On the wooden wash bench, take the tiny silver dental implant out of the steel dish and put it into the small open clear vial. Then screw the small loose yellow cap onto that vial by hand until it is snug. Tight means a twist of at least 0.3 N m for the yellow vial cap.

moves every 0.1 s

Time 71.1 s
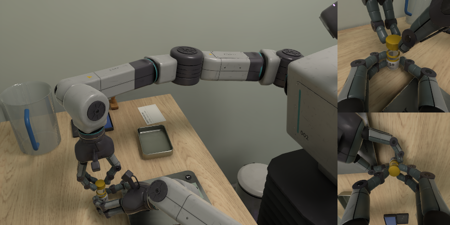C534 R455649394500600500404500471016t500482645i512518647m488513646e514600468 L456662393414537535538503592023t500520645i512480646m488479647e572621306

R501501500
R502502500
R502503501
R502503501
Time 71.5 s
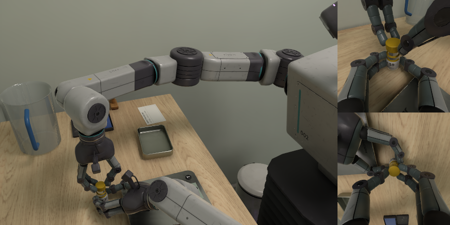C534 R455651394500600500404500471016t500482645i512518647m488513646e514601468 L456662393414537535538503592023t500520645i512480646m488479647e572621306

R501503501 L501499501
R501502500
R502501500
hold
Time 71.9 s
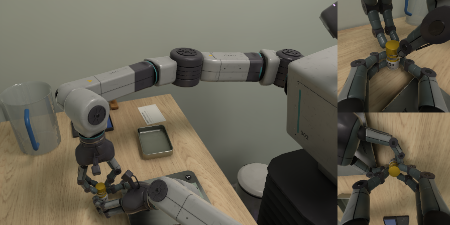C534 R455652394500600500404500471016t500482645i512518647m488513646e514602468 L456662393414537534538503592023t500520645i512480646m488479647e572621306

hold
hold
R502500500500521500500t500515494i500487496m500491497 Lt500486495i500512496m500513495
R503500500500543500500t500522490i500482493m500486494 Lt500479492i500518494m500519493
R503500500500552500500i500481493m500485494 Lt500479491i500518493
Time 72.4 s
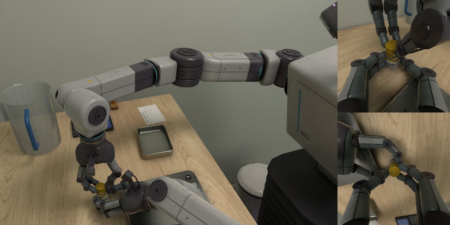C534 R455652394500600500400500500015t500483645i512518646m488513646e514602468 L456662393414537535538503592022t500519645i512480646m488479646e572621306

R503499500500554500500t500522490i500480493 Lm500519493
R503499499500554500500i500480492
R502499499500553500500t500522489
R502499499500553500500
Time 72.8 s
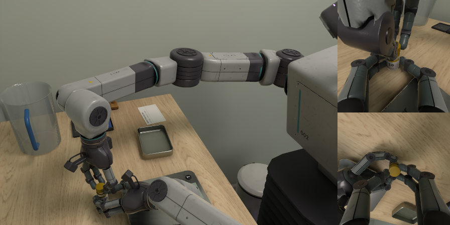C534 R456652393500600500429500571014t500484645i512518647m488512646e514602467 L456662393414537535538503592021t500519645i512481646m488479646e572621306

R502499498500554500500
R501499498500553500500
R501499499500553500500
R501499499499553500500
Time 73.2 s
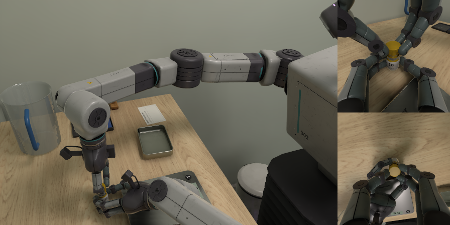C534 R456652392500600500500500600014t500484645i512518647m488512646e514602466 L456662393414537535538503592021t500518645i512481646m488479646e572621306

R500499499499553500500 Lt500482493i500516495m500517494
R500499499500553500500 Lt500481492i500517494m500518493
R500499499500553500500 Lt500480491i500518493m500519493
R500499500500554500500
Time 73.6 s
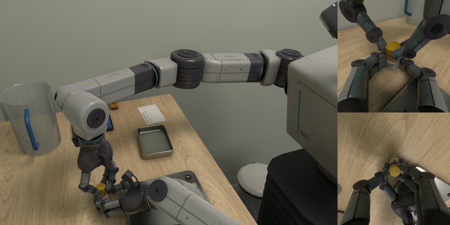C534 R455652392500600500562500578014t500484645i512518647m488512646e515602465 L456662393414537535538503592021t500518645i512481646m488479646e572621306

R499499500500554500500
R499499501500553500500 Lt500485494i500513495m500515495
R500499501500554501500
R500499502500553501500 Lt500483493i500515494m500517494
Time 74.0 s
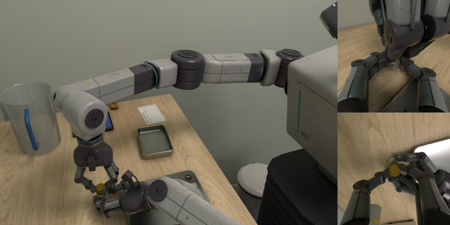C534 R455652392500600500600500502014t500484645i512518647m488512646e515602464 L456662393414537535538503592021t500519645i512481646m488479646e572621306

R500499502500553500500 Lt500487495i500513495m500514495
R500499502500554500500 Lt500484494i500515495m500516495
R500499502500554500500 Lt500486495i500513495m500515495
R500499503500554501500 Lt500484494i500514495m500516495
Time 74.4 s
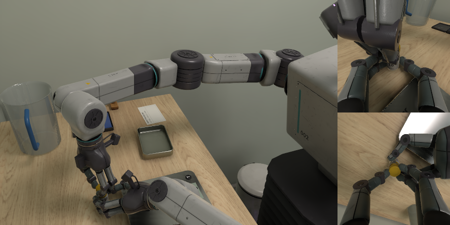C534 R454653392500600500572500431014t500484645i512518647m488512646e515602464 L456662393414537535538503592021t500519645i512481646m488479646e572621306

R501499503500553501500 Lt500482493i500516494m500518494
R502499503500553500500 Lt500480491i500518493m500519493
R502499503499552500500 Lm500520492
R501499502500544500500
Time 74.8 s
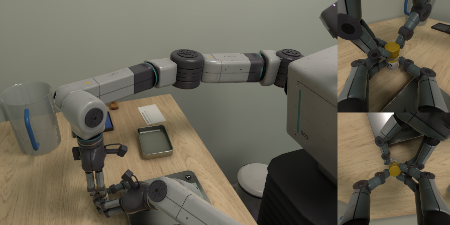C534 R454653393500600500504500400013t500484644i512518647m488512646e514602466 L456662393414537535539503592020t500517644i512480646m488479647e572621307

R502499502500533500500 Lt500482493
R502499502500519500500
Rt500520490i500478491
hold
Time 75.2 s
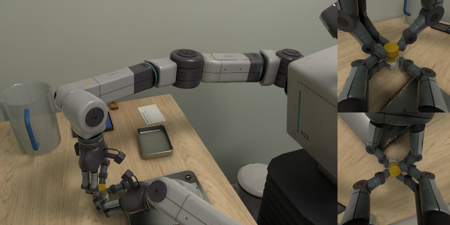C534 R454653393500600500475500403013t500485644i512518647m488512646e514602466 L456662393414537535539503592020t500517644i512480647m488478647e572621307

hold
R500499500500480501500t500510496i500489496m500493497 Lt500491497i500510496m500511496
R500499499500462501500t500501500i500499500m500499500 Lt500499500i500500501m500500501
R501498500500470500500t500499500i500501500m500501500 Lt500501500i500499500m500499500
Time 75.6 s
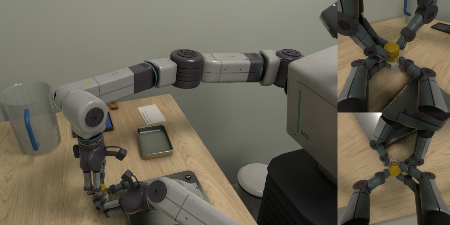C534 R454653393500600499502499400015t500484645i512519647m488512646e514602466 L456662393414537535539503592022t500518644i512480647m488478647e572621307

Rt500499500i500501500m500502500 Lt500501500i500498500m500498500
R502499500t500498500i500501500m500503500 Lt500501499i500498499m500498499
Rt500498500i500501500m500503500 Lt500502499i500497499m500497499
Rt500491500i500507499m500514500 Lt500510500i500492500m500493500
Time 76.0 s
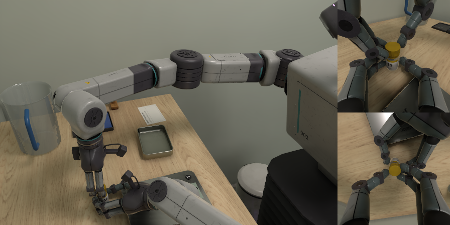C534 R454653393501600499512499401019t500482645i512522647m488514646e514602466 L456663393414538535538503592026t500520644i512478647m488476647e572621306

R502497501t500491500i500510499m500515500 L503497500t500515501i500488500m500490500
R502491501t500492500i500506499m500511500 L508495498
R504484502i500501500m500505501 L513492496t500507501i500494500
R508477503e502488500 L519488493e510493488
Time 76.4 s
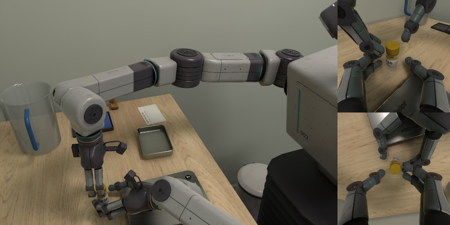C534 R454650393500600500511499401039t500472645i512529646m488528646e514601466 L459661392414538534538503592051t500534645i512466646m488466647e574621304

R511473506 L524484491e513490484
R518467512 L528474489
R526465517 L530464489
R530462519t500500501 L529456490
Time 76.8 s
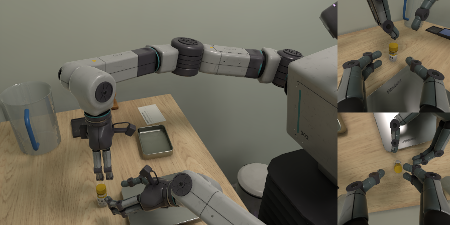C534 R460639396500600499511500401039t500471645i512528647m488528647e514594475 L468654388414537534538503592052t500535645i512466646m488466647e581616296

R530464518 L528457491
R520477512 L518471494
R507491504
hold
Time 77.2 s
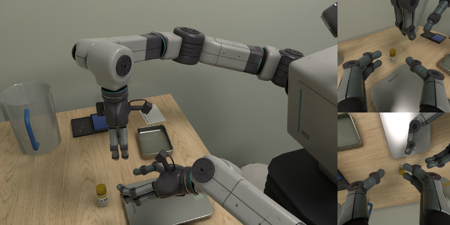C534 R469627403500600499511499401040t500471646i512528647m488528647e515591482 L477640384414537534538503592052t500535645i512466646m488465647e587610291

hold
L501498501
hold
R503497501 L503497501
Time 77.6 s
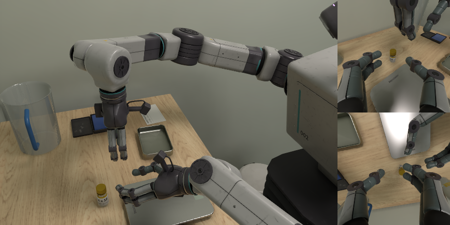C534 R469628402500600500511500401039t500471646i512528647m488528647e515591482 L477640384414537535538503592052t500535645i512466646m488465647e587610291

L502497501
L501497501
R501499500
hold
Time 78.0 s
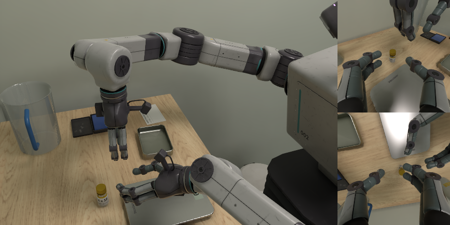C534 R469628402500600500511499401039t500471646i512528647m488528647e515591482 L477639385414537535538503592052t500535645i512466646m488465647e587609291

hold
hold
hold
hold
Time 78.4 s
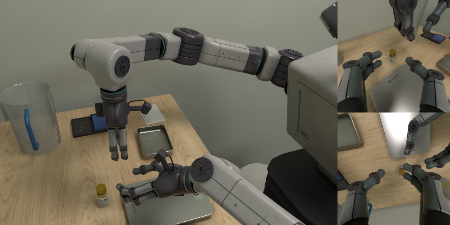C534 R469628402500600500511499401039t500471646i512528647m488528647e515591482 L477639385414537535538503592052t500535645i512466646m488465647e587609291

hold
hold
hold
hold
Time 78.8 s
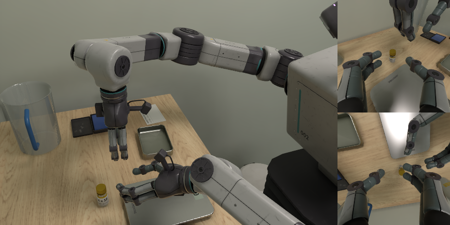C534 R469628402500600500511499401039t500471646i512528647m488528647e515591482 L477639385414537535538503592052t500535645i512466646m488465647e587609291

done
